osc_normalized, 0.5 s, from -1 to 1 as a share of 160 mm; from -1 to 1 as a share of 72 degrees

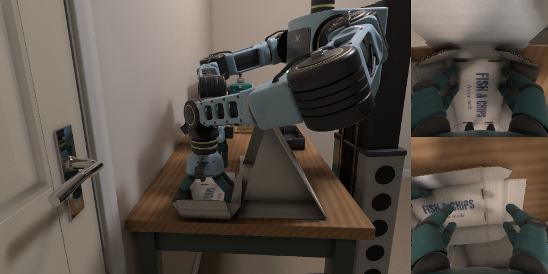R 361 95 53, 0 0 -100, -28 -96 0, 88, tips 19 -52 131, 19 53 131, -19 52 131, -19 -52 131. L 387 219 15, 0 0 -100, 99 -17 0, 75, tips 19 45 131, 19 -47 131, -19 -47 131, -19 45 131. Base. Camera 389 858 359, -1 -96 -27, -100 2 -4

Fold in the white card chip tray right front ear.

[-0.325, -0.308, 0.040, -0.021, 0.083, -0.669, 0.16, 0.000, 0.110, 0.004, 0.000, -0.101, 0.004, 0.000, -0.099, 0.004, 0.000, 0.100, 0.002, -0.002, -0.002, 0.001, 0.000, 0.000, 0.000, -0.36, 0.000, 0.000, 0.000, 0.000, 0.000, 0.000, 0.000, 0.000, 0.000, 0.000, 0.000, 0.000, 0.000, 0.000, 0.000]
